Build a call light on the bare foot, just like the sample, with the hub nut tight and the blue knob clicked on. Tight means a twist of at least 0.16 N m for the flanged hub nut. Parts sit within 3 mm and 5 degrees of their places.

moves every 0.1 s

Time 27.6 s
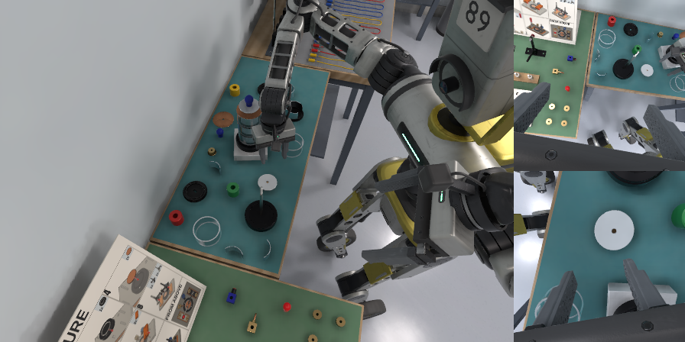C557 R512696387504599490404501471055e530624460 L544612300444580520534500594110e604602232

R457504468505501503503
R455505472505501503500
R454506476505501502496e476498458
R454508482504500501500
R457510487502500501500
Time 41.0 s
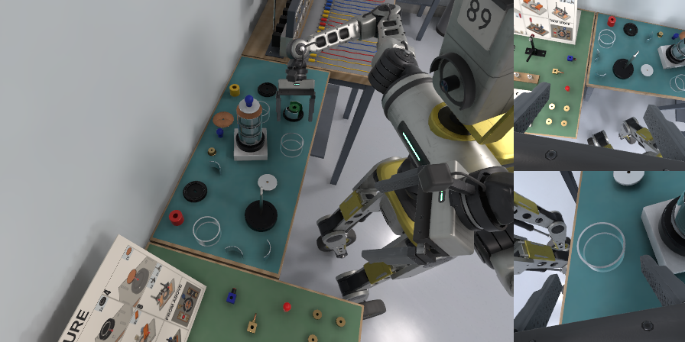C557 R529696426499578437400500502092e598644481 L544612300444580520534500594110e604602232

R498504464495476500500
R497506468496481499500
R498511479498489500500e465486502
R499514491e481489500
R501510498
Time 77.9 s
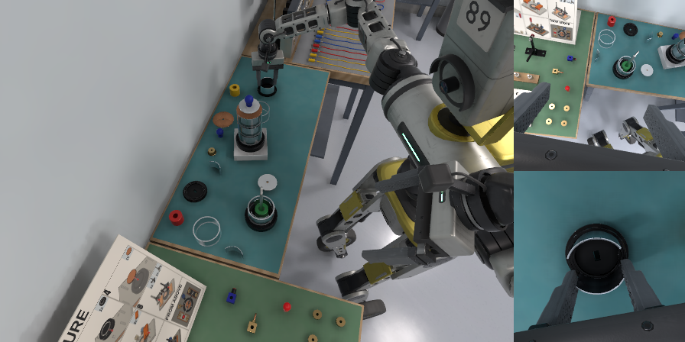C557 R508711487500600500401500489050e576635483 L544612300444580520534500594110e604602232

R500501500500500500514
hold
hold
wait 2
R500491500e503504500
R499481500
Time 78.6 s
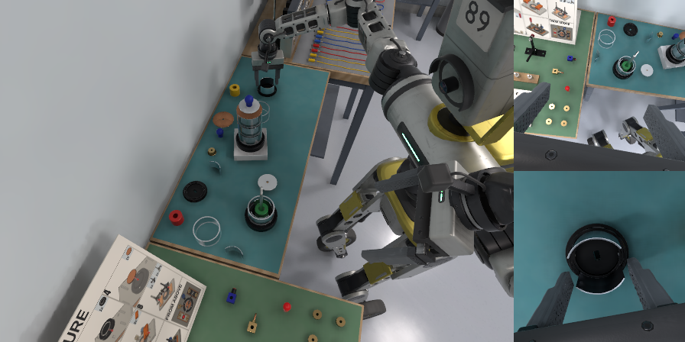C557 R508710487500600500401500489064e577635483 L544612300444581520534500594110e604602232

R495472499501497500500
R488468497503492500495
R474473494506484501500
R461483491509478503495
R455494489510475504500
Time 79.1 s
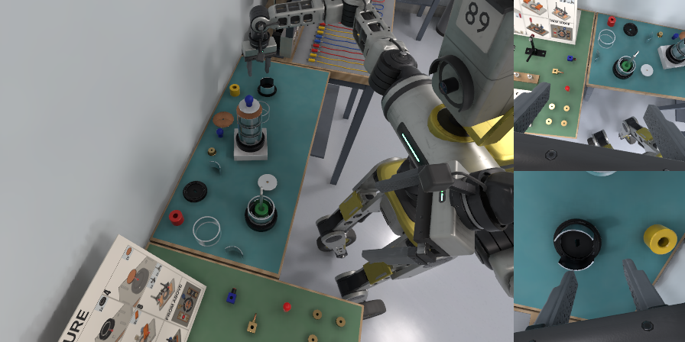C557 R497696484497600508405500468054e571634482 L544612300444580520534500594110e604602233

R454502489510474504500
R457509491509477504500
R463513492507483504500
R477516495503490503500
R491516498501496502500
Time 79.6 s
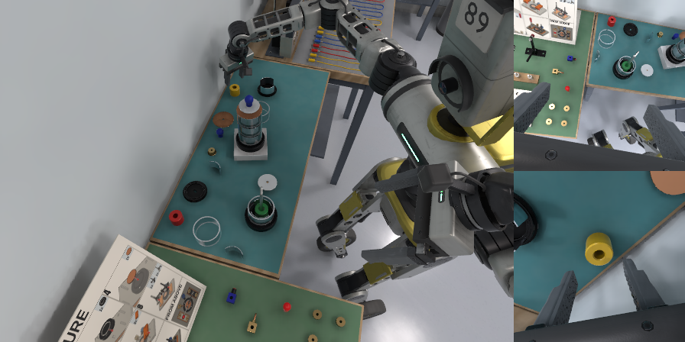C557 R477701479485597518423501436054e555634478 L544612300444581520534500594110e604602233

R499510500
hold
R500501500
hold
R500501500
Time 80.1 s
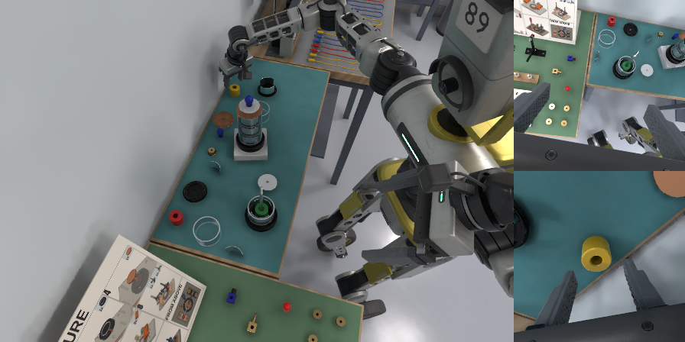C557 R476704479484597519424500436054e555634478 L544612300444580520534500594110e604602233

R500507501
R500514502
R500516501
R500514500
R500508500
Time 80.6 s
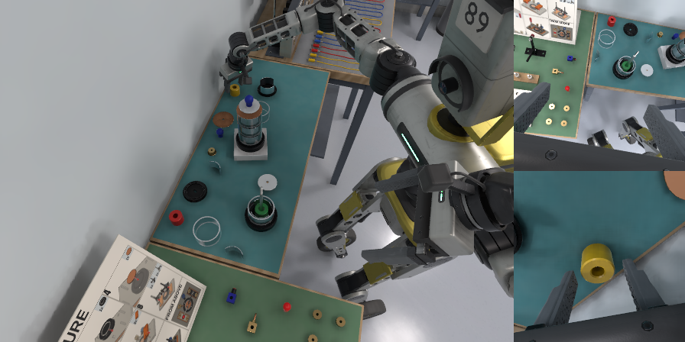C557 R476710479484597519423500436054e553635477 L544612300444580520534500594110e604602233

hold
hold
R500500500500500500471
hold
hold
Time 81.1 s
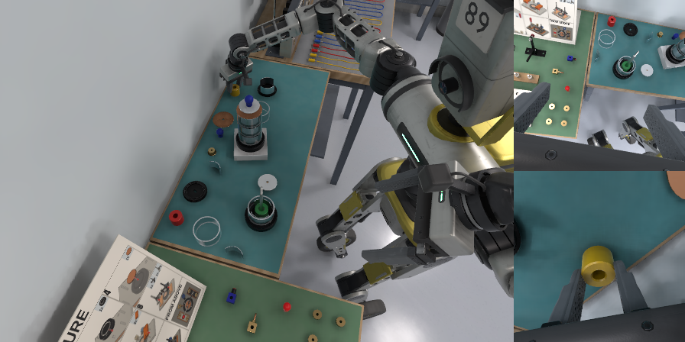C557 R476710480484597519423500436034e553635477 L544612300444580520534500594110e604602233

hold
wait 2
R501489500500501500500
R504477500500503500500
R516469502500512500500
R529466505500521500500
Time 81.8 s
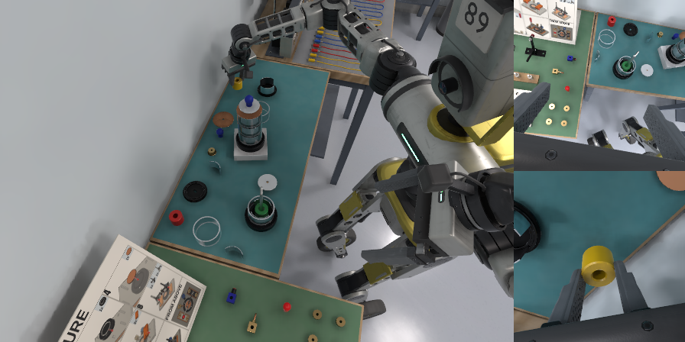C557 R479702480486597520418500442034e557634479 L544612300444581520534500594110e604602233

R542471506500527500500
R550480507500529499500
R552493507500527499500e538507507 Le500500500
R547505506500524499500
R530514503500515500500
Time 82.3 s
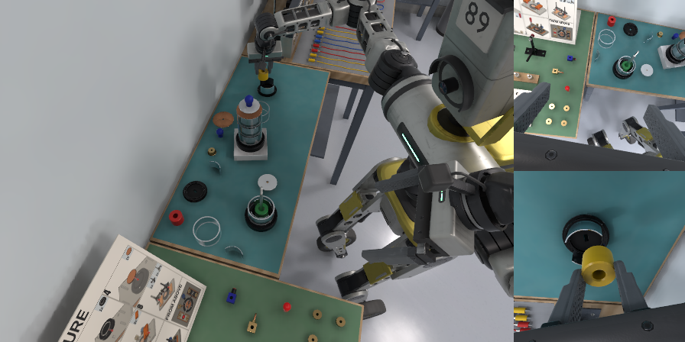C557 R506695484497597525400500490034e576636483 L544612300444581520534500594110e604602233

R514518502
R504512500
R501504500
hold
hold
R500507500
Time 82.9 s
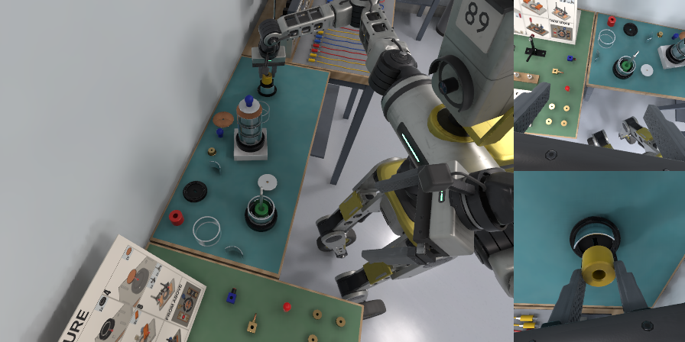C557 R507699484498597525400500492034e579636483 L544612300444580520534500594110e604602233

R501514500
R501518501
R501519500500501500500
R501515500
R500510500
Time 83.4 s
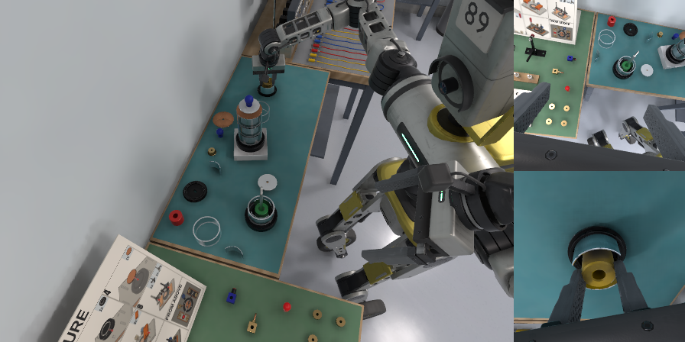C557 R508708484498597525400500492034e577635483 L544612300444580520534500594110e604602233

R500505500
R500502500
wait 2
R500500500
R500499499
R500500499
R500501499
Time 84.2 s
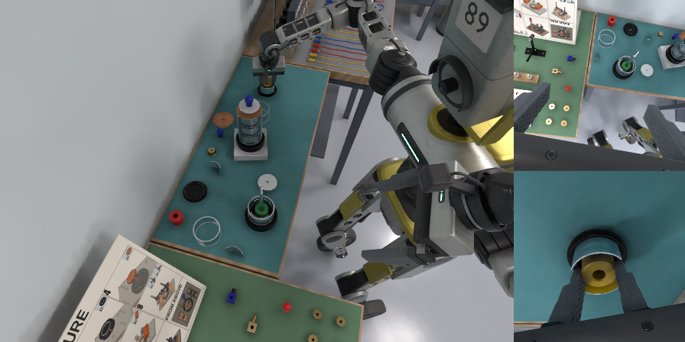C557 R508709484498597525400500492034e577635483 L544612300444580520534500594110e604602233

R500502500
hold
hold
R500500500
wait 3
R500500500500500500515
R500500500500500500513
